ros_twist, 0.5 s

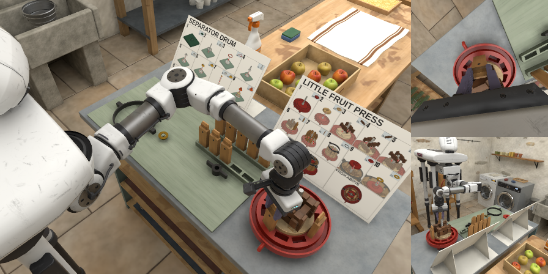R 592 -335 155, 0 0 -100, 34 94 0, 30. Base. Camera 157 -489 931, 48 45 -75, 70 -71 2

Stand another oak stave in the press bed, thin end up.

twist: {linear: {x: 0.004, y: 0.003, z: 0.041}, angular: {x: 0.00, y: 0.00, z: 0.00}}
gripper: {position: 0.037}
cmd_vel: {linear: {x: 0.000, y: 0.000}, angular: {z: 0.000}}
